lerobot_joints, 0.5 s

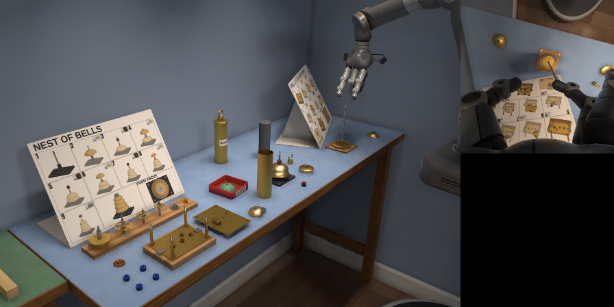R joints 33 26 21 88 -32 80 -139, 610 -164 230, 0 2 -100, -28 96 1, 57, tips 0 -41 165, 30 124 157, 0 39 167, -30 125 157. Torso joints 755. Camera -373 1380 701, 69 -61 -39, -66 -75 0
{"j1.pos": 32.6, "j2.pos": 26.0, "j3.pos": 21.0, "j4.pos": 88.4, "j5.pos": -31.5, "j6.pos": 79.8, "j7.pos": -139.3, "grip.pos": 37, "thumb_x.pos": 0.0, "thumb_y.pos": -41.5, "thumb_z.pos": 164.7, "index_x.pos": 30.3, "index_y.pos": 124.5, "index_z.pos": 157.0, "middle_x.pos": 0.0, "middle_y.pos": 38.8, "middle_z.pos": 166.8, "ring_x.pos": -30.3, "ring_y.pos": 124.8, "ring_z.pos": 156.8, "t1.pos": 754.8}

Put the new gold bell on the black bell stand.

{"j1.pos": 41.7, "j2.pos": 34.1, "j3.pos": 20.9, "j4.pos": 82.8, "j5.pos": -34.4, "j6.pos": 77.0, "j7.pos": -154.9, "grip.pos": 37, "thumb_x.pos": 0.0, "thumb_y.pos": -41.6, "thumb_z.pos": 164.5, "index_x.pos": 30.3, "index_y.pos": 124.8, "index_z.pos": 156.5, "middle_x.pos": 0.0, "middle_y.pos": 39.1, "middle_z.pos": 166.9, "ring_x.pos": -30.3, "ring_y.pos": 124.7, "ring_z.pos": 156.9, "t1.pos": 753.9}
